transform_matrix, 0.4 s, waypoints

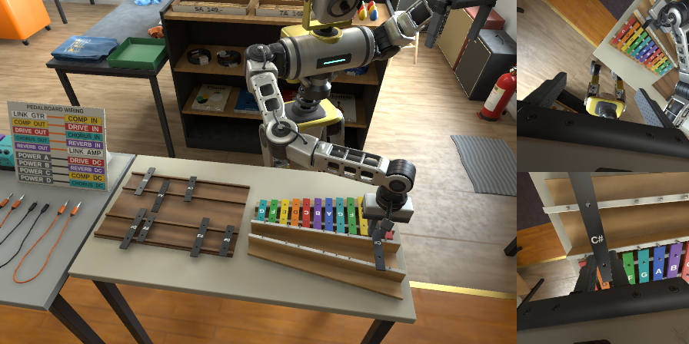R 556 -70 112, 0 0 -100, -46 -89 0, 21. L 385 122 537, 0 0 -100, 0 -100 0, 110. Base. Camera 944 -542 852, -67 24 -70, 34 94 0
right matrix: 0.887 -0.462 -0.002 0.556 -0.462 -0.887 0.003 -0.070 -0.003 -0.001 -1.000 0.112; gripper: 0.021
left matrix: 1.000 0.001 0.001 0.385 0.001 -1.000 0.000 0.122 0.001 0.000 -1.000 0.537; gripper: 0.110
base: 0.000 0.000 0.000

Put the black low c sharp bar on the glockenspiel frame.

right matrix: 0.887 -0.461 0.007 0.574 -0.462 -0.887 0.004 -0.039 0.004 -0.007 -1.000 0.091; gripper: 0.000
left matrix: 1.000 0.001 0.000 0.384 0.001 -1.000 -0.001 0.122 0.000 0.001 -1.000 0.537
